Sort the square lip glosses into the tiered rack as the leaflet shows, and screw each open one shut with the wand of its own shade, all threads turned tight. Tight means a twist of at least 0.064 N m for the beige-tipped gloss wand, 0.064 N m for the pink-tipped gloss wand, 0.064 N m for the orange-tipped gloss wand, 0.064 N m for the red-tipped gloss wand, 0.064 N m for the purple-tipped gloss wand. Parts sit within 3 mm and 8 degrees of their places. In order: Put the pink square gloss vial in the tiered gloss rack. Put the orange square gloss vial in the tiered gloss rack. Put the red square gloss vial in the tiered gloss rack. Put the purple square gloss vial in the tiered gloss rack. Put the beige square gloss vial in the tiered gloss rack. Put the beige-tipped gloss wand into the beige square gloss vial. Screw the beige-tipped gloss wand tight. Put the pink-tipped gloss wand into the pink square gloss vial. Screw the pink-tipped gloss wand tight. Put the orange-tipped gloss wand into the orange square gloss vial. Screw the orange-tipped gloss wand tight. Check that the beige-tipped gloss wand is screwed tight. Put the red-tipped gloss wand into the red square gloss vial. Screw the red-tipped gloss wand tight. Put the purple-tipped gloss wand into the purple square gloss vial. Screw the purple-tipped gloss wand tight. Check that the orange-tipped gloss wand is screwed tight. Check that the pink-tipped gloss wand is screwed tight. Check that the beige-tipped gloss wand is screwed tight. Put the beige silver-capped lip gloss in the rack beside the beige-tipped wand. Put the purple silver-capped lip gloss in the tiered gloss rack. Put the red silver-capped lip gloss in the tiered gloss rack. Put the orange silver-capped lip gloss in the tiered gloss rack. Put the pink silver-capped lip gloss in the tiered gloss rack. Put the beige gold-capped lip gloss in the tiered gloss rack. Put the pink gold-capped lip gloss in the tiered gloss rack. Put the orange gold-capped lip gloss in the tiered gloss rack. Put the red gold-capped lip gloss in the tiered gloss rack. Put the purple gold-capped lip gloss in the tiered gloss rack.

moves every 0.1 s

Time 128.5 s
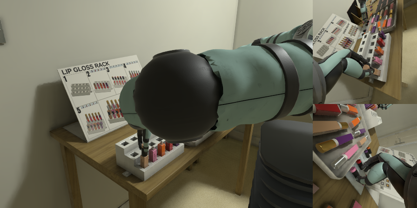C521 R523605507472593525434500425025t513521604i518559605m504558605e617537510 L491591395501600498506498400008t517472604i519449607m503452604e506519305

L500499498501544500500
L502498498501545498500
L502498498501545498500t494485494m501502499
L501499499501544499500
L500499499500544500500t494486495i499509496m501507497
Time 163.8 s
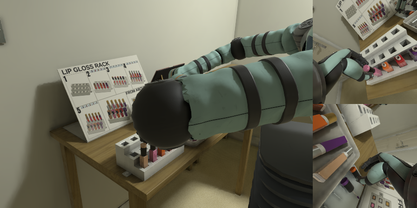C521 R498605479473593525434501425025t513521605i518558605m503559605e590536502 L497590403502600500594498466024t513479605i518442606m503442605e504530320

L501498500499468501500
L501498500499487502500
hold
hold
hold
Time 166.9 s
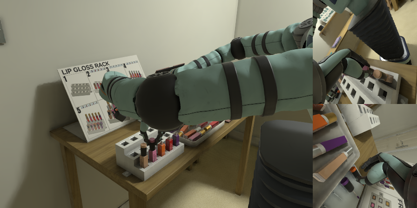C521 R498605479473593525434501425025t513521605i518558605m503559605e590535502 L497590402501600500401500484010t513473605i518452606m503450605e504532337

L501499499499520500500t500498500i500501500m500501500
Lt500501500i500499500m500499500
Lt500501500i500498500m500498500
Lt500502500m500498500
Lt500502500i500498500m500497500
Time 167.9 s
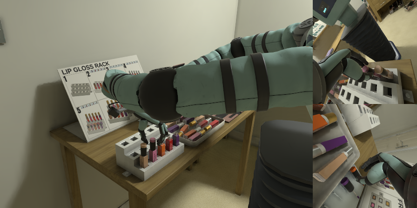C521 R498605479473593525434501425025t513521605i518558605m503559605e590535502 L497590401500600499400500502025t513480604i517442605m503442605e505531342

L502499499500473501500t500499500e496499478
L502499499500458500500i500501500
L501498499501452500500
L501498499501451500500
L501498499500451500500e502493462
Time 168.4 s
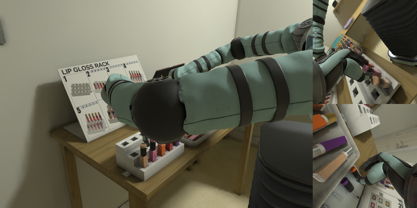C521 R498605479473593525434501425025t513521605i518558605m503559605e590535502 L498590402500600498425499433024t513479604i517443605m503442605e503531323

L501498500500451501500
L501499500501451501500
L501499500501452501500
L502498500501455500500
L503498501501457500500e502503495
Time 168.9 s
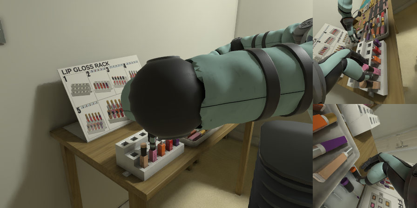C521 R498605479473593525434501425025t513521605i518558605m503559605e590536502 L497591402501600497507497400024t513479604i517443605m503442605e504521311

L502498501500455501500
L500498501501452502500
L500498501501451502500
L500498501500451501500
L500498501499451501500
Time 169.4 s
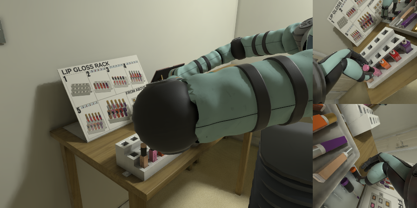C521 R498605479473593525434501425025t513521605i518558605m503559605e590535502 L497590403502600500583498444024t513479604i517443605m503442605e504530317

L500498501499455502500
L500499500499472502500
hold
hold
L501498498
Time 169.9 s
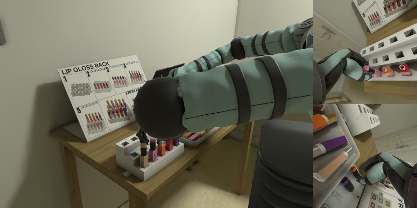C521 R498605479473593525434501425025t513521605i518558605m503559605e590535502 L497590403501600500599499485024t513479604i517443605m503442605e504532327

Lt500498500i500503500m501503500
Lt500496500i500505500m501505500
Li500505500m500505500
Lt500497500i500505500m500505500
Lt500497500i500505500m500505500
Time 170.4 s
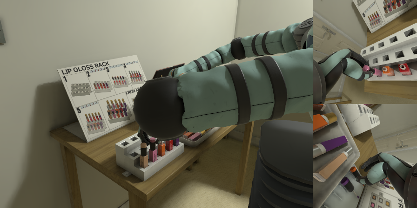C521 R498605479473593525434501425025t513521605i518558605m503559605e590535502 L497590403501600499599499484015t513475604i517448606m503448605e503532328

Lt500501500i500501500m500505500
L501499499500503500500m500506500
L501499499500517500500t500495499i500505499m500501499
L502499499500533500500t501486496i500510497m500502498
L502499498501540500500t501479493i500513495m500503497e502494469
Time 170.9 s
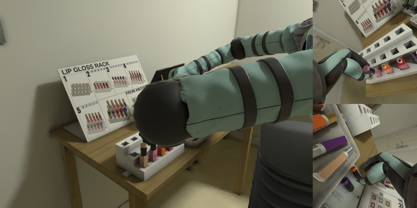C521 R498605479473593525434501425025t513521605i518558605m503559605e590535502 L497590403501600499591499459011t513475604i518450606m503451605e504532321

L501499498501542499500t502478492i499514494m500506497
L501498499501542499500i499515494
L501498498501542499500
L501498498500542499500t501480493
L501498498500542499500i497515494
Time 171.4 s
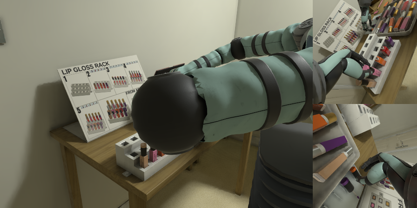C521 R498605479473593525434501425025t513521605i518558605m503559605e590535502 L498591403501600498534497406008t516472604i520451606m503452605e505525310

L501498498501542499500
L500498499501541499500t497483493i497516493m501507497
L500498499501541499500
L501498499501539499500
L502498499501525499500t493483493
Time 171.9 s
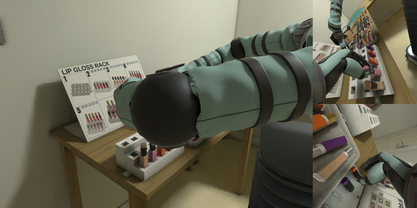C521 R498605479473593525434501425025t513521605i518558605m503559605e590535502 L498590402500600498459499409006t519470603i518451605m502452605e504527315

Lt491487495i499513495m502505498
Lt490490496i499511496
Li499505498
Lt495492497i500503499m501507497
Lt501499500i500498501m500502499
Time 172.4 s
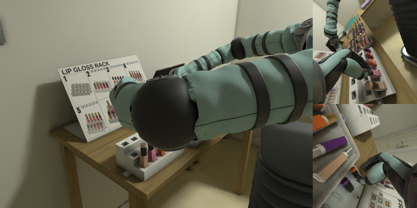C521 R498605479473593525434501425025t513521605i518558605m503559605e590535502 L498590402501600499452499412001t514469603i517459603m504450606e504528316

Lt502502501i501497501m499499500
Lt502503501i500496501m499498500
Lt501503500i500496500m499498500
Lt500503500i500496500m500497500
Lt499506500i500492501m500493500
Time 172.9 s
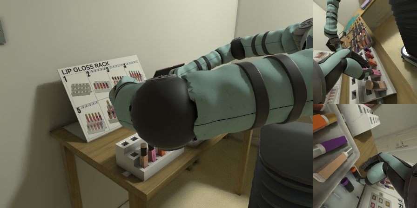C521 R498605479473593525434501425025t513521605i518558605m503559605e590536502 L498590402501600499452499412009t516472604i517454604m503448606e504528316

Lt498507501i500491502
Lt497505501i500492501
Lm501499500
Li500497500
hold
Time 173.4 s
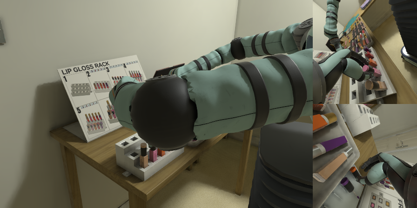C521 R498605479473593525434501425025t513521605i518558605m503559605e590535502 L498590402501600499452499412023t514479605i518444605m503442606e504528316

hold
Lt499500500
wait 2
L500496499
L500493499
L501488499
L501485499
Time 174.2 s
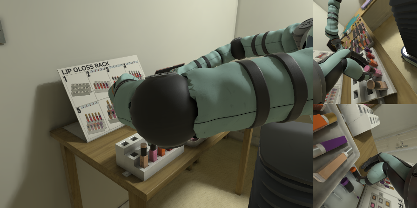C521 R498605479473593525434501425025t513521605i518558605m503559605e590535502 L498588402501600499452499412024t513479605i518443605m504442606e504526315

L500485498500496501500
L499486497500491500500
L497489495500487500500
L496492494500484500500
L496494493501483500500
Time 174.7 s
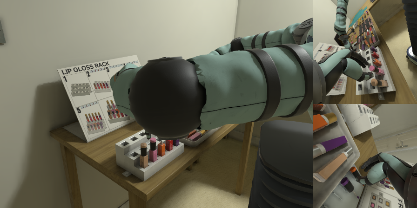C521 R498605479473593525434501425025t513521605i518558605m503559605e590535502 L496582400501600499470499405024t513479605i518443605m504442606e504521310

L496496493501482500500
L495497494500482500500
L495498494500482500500e501487495
L495498494500482500500
L495498494500483501500
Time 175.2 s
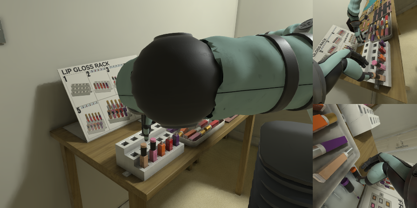C521 R498605479473593525434501425025t513521605i518558605m503559605e590536502 L492581397501600500504499400024t513479605i518443605m504442606e506515305

L495498494500483501500
L496498493500482500500
R501500499 L496498493500482500500
R501502499 L495498493500482500500
R501504499500499501500 L495498494500482500500
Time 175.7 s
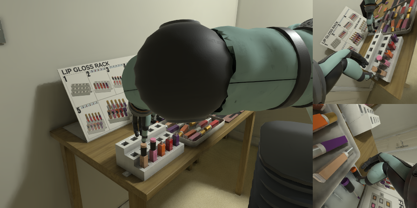C521 R498606479473593525434501425025t513521605i518558605m503559605e590536502 L489581394501600500538500407024t513479605i518443605m504442606e507512302

R501506499 L495498494500482500500
R501508499 L495498494500483500500
R501507499 L496498495500484501500
R501505499 L498499496500488501500
R501502499 L499499497500493500500
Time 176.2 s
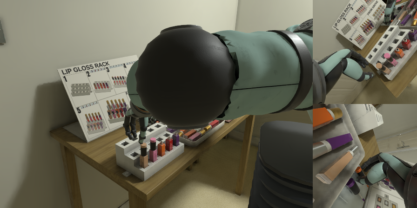C521 R498611478472593525434500425025t513521605i518558605m503559605e590539501 L486580391500600500564500423024t513479605i518443605m504442606e507513301

R501500500e497499497 L500498498500497500500
hold
hold
Rt500503500i500497500m500497500
Rt500506500i500495500m500495500
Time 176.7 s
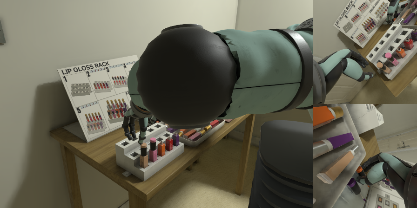C521 R498611479472593525434500425024t513521605i518557605m503558605e589539500 L486580390500600500566500425024t513479605i518443605m504442606e507513301

Ri500495500m500495500
Rt500505500i500495500m500495500
Rt500505500i500494500m500495500
Rt500500499i500499500m500495500
Rt500505498i500497498m500499499 L501499500
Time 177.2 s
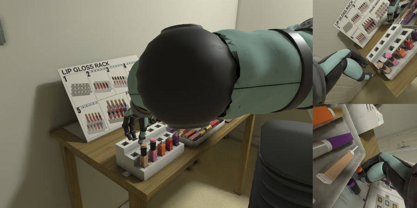C521 R498611479472593525434500425014t513525605i518552606m503552606e589539500 L486580390500600500566500425024t513479605i518443605m504442606e507513301

Rt500510497i499495498m500499499
R501499499t501514496i499492497m500498498
hold
Rt501511497
hold
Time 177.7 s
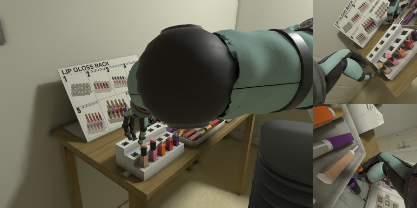C521 R498611479472593525434500425013t513527604i517552605m503552605e589539500 L486580391500600500566500425024t513479605i518443605m504442606e507513302

hold
R501495499
R501492499
R501487500
R501481499
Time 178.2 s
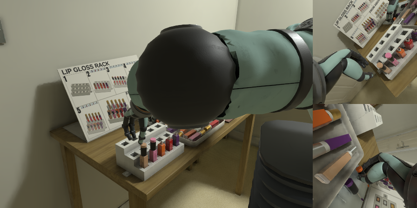C521 R498608479472593525434500425013t513527604i517552605m503552605e590537501 L486580391500600500566500425024t513479605i518443605m504442606e507513301

R502477497497501499500
R502475495494503498500
R502471492490505496500
R502469489487506494500
R502469488486507494500
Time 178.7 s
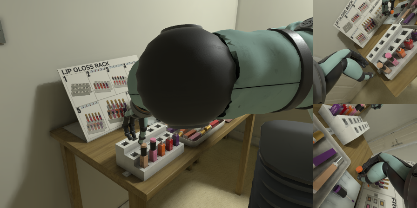C521 R499594475479597513429494430013t513527604i517552605m503552605e591530504 L486580391500600500566500425024t513479605i518443605m504442606e507513301

R503471486485507494500
R504476484485507494500
R504481482485507494500
R504487478485507494500
R505490476486507494500
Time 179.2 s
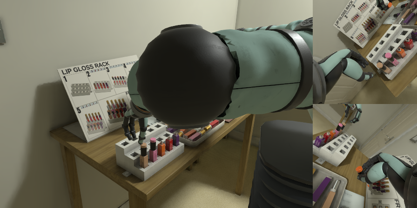C521 R501583465490599487419485444013t513527604i517552605m503552605e591526504 L486580391500600500566500425024t513479605i518443605m504442606e507513301

R505491475486507494500e496497499
R505492475485507494500
R505492475485507494500
R506492476486507494500
R506493476486507494500
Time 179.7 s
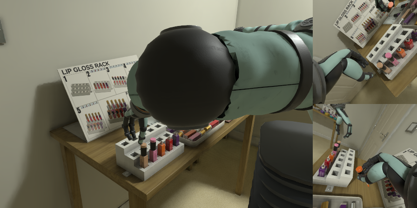C521 R503579450498592461410482461013t513527604i517552605m503552605e591525504 L486580391500600500566500425024t513479605i518443605m504442606e507513301

R506493475485507494500
R506493475485507494500
R506493476485507494500
R506493476486507494500
R506493475486507494500
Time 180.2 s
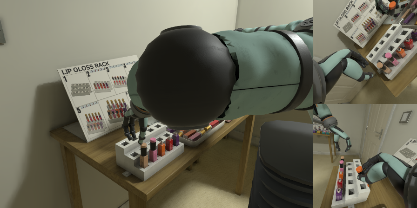C521 R506575436501578437403485479013t513527604i517552605m503552605e590526504 L486580391500600500566500425024t513479605i518443605m504442606e507513301

R506492475485507494500
R506493475485507494500
R504495476486507495500
R502498476487507495500
R499502477490505496500
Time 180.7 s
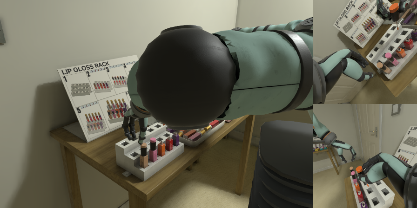C521 R508572422499558418400492496013t513527604i517552605m503552605e586525502 L486580391500600500566500425024t513479605i518443605m504442606e507513301

R496504478493503497500
R494506481494503498500
R493507483495503498500
R495505488497502498500
R498503492498502499500
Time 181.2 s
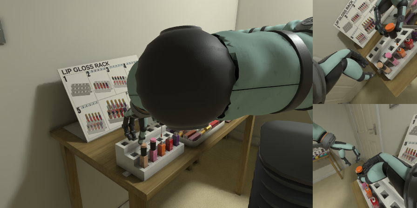C521 R504576412497549413400497501013t513527604i517552605m503552605e578528496 L486580390500600500566500425024t513479605i518443605m504442606e507513301

R499500496
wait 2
R502499500
hold
R502499500
R502499500
hold
